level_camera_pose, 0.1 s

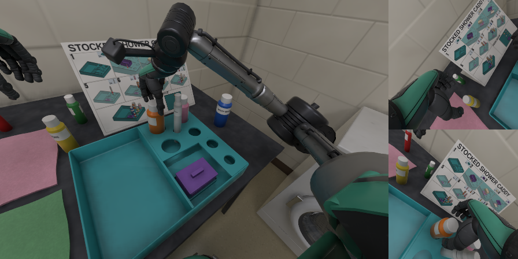R -97 239 356, 2 100 0, -61 1 79, 67, tips 15 6 124, 21 88 126, 4 87 126, -13 88 122, -28 89 109. L -350 168 286, 0 100 0, 22 0 -98, 58, tips 15 -10 125, 21 -83 125, 3 -83 125, -12 -84 122, -27 -86 109. Base. Head -26 32. Camera 398, 7 68 73, 100 -10 0
R476560339502600500439501579067t500500500i500500500m500500500r500500500l500500500 L412542322500600500522500402058t500500500i500500500m500500500r500500500l500500500 B500500500 E500500

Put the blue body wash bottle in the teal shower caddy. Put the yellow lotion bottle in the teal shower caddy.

R476555339t500499500r500499500l500501500 L412546322500600500518500402059t500501500
